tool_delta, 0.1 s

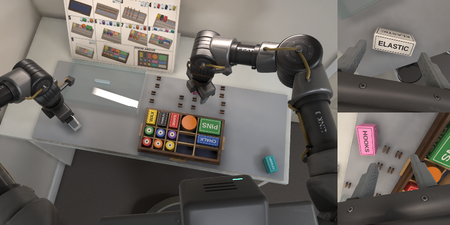R 94 1010 455, 0 100 0, 46 0 -89, 55. L -375 1032 382, 0 100 0, 69 0 -72, 89. Base. Camera 1113, -1 93 36, 100 1 0

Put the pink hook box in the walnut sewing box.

R506474500500500518495 L500500500 B500500500
